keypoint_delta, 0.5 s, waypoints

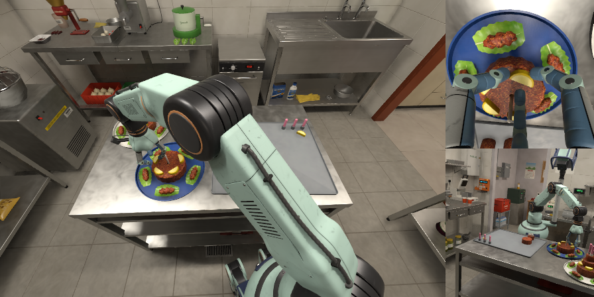R -275 557 398, 0 100 0, 37 0 93, 34, tips 0 -25 146, 22 13 147, -21 13 147. Base. Head -20 52. Camera 1497, 0 78 62, 100 0 0

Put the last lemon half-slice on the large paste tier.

R579445522507499502495499497t500500500i500500500m500500500 B500500500
